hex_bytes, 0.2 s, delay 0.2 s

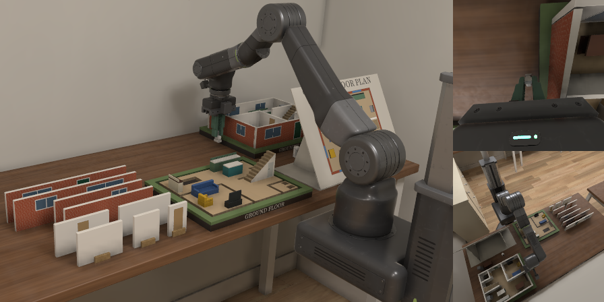R 5 612 1826, 0 100 0, 74 0 67, 14. Base. Camera 1460, 2 35 94, 100 -6 0

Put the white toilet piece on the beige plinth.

5BF7B069C803815A1AF63800800800
